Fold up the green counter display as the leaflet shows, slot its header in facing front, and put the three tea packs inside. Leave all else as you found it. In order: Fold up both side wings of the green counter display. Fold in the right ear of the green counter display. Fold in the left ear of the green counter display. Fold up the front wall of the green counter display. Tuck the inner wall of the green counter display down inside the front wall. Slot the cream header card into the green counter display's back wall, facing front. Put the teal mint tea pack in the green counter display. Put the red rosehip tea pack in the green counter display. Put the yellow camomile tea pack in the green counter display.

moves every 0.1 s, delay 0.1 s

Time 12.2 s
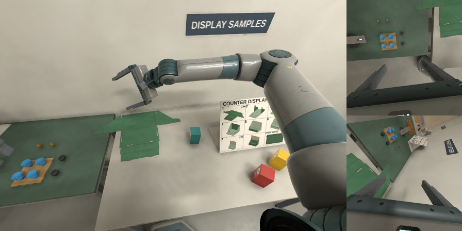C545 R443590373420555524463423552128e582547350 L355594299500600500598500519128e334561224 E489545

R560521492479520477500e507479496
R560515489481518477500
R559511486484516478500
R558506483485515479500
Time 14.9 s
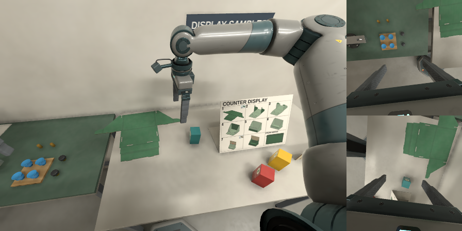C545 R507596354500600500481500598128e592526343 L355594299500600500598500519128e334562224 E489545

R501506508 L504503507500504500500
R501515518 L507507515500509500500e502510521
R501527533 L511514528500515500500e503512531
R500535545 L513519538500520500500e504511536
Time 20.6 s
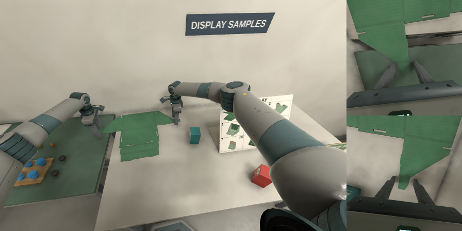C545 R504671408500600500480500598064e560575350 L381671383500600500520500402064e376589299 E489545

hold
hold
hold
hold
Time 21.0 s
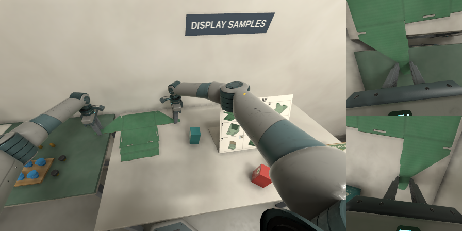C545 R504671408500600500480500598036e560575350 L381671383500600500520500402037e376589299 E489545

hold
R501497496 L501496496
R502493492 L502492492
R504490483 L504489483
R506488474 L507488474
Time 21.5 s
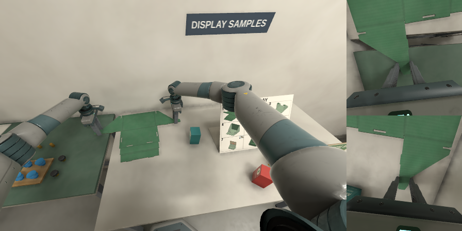C545 R505671407500600500480500598036e562575349 L381670381500600500520500402037e375589297 E489545

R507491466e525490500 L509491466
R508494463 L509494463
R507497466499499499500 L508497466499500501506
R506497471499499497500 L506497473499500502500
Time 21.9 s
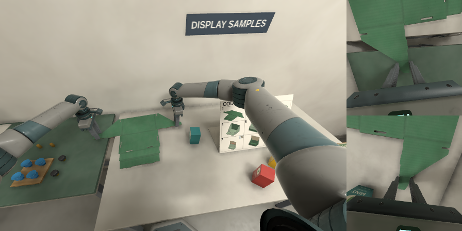C545 R506668397500600501481499598036e571571350 L384668371499600501520501402038e366590289 E489545

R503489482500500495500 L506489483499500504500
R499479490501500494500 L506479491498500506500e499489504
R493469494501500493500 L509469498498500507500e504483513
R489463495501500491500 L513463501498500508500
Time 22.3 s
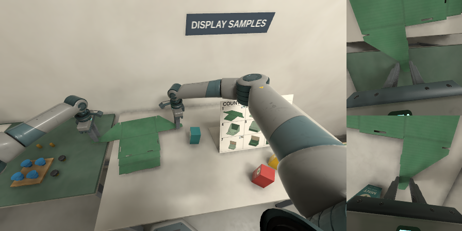C545 R507664391506600501480500598036e574568350 L385664366494600500520501402034e362589285 E489545

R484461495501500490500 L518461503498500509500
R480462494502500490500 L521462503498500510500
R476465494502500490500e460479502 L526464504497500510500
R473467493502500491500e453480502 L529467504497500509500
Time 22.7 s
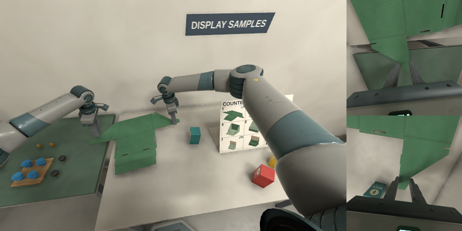C545 R501652389516599503480500598036e565560351 L391652367484599498520501402034e365583290 E489545

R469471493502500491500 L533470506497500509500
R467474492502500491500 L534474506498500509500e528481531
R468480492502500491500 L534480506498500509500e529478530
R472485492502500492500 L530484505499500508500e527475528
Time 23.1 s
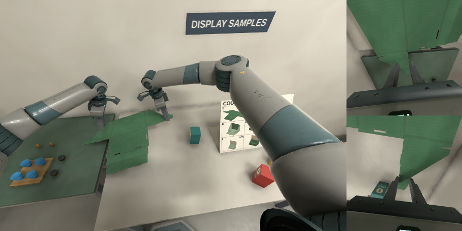C545 R491642387527596505480500598036e550553351 L402642369474596495520500402034e372578299 E489545

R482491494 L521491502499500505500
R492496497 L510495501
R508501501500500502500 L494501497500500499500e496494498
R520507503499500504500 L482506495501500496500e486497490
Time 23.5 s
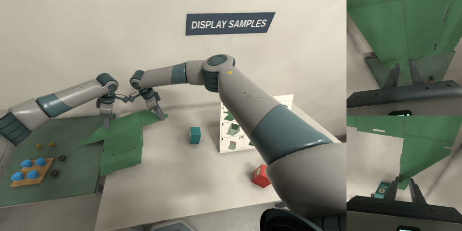C545 R485640386532594506480500598036e539552350 L408640370468595494520500402034e378572306 E489545

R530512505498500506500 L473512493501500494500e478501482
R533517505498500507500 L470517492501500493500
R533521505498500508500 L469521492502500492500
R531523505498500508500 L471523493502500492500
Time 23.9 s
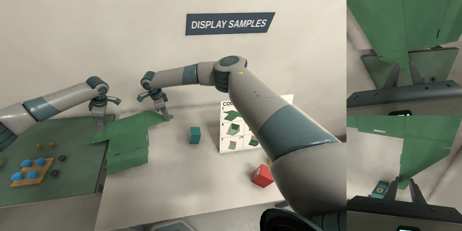C545 R494644388526596505480500598036e549553351 L399644369475597495520500402034e372572301 E489545

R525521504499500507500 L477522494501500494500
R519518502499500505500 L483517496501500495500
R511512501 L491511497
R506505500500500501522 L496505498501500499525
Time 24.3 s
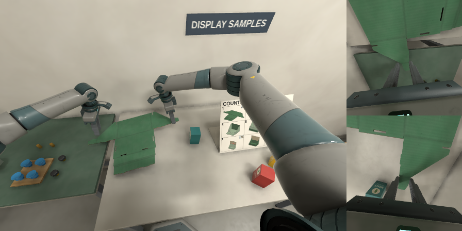C545 R501651389519598503480501598036e561558352 L391651367482598496520500402034e365575294 E489545

hold
hold
hold
hold
hold
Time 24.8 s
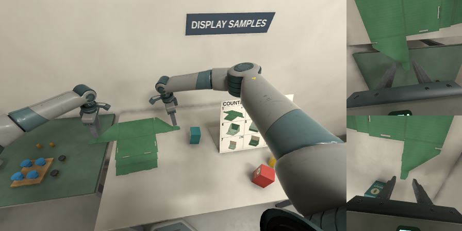C545 R502652390518598503480500598058e563559352 L390652367482598497520500402059e365576293 E489545

R502503500500500503500 L496502498501500497500
R502508500499500506505 L490507496501500494505
R504516500498500510500 L481514493502500490500
R503522500497499513500 L476520491503499488496
R504529500497499513497 L476527492503499488500
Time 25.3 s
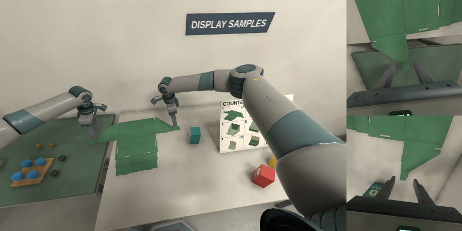C545 R502655390513599502480500598063e566561351 L387654366488599497520500402064e362577290 E489545

R503533499498499510500e512526496 L482532494502499491500
R502531499e503521497 L490531496502500494500
R501526500 L495527498
R501520500 L499521498
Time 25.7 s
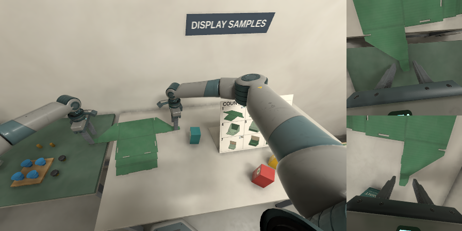C545 R503665390501600499479501598060e572568350 L380665364499600500521500402060e358582283 E489545

R501515499 L500516499
R501509499
L501504499
hold
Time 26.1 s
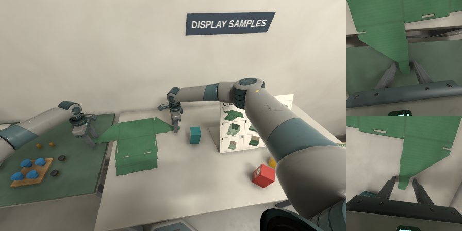C545 R503671390501600500479500598060e571572349 L380671364501600500521500402060e359585282 E489545

hold
hold
R501501499500500500493 L501501499500500500493
hold
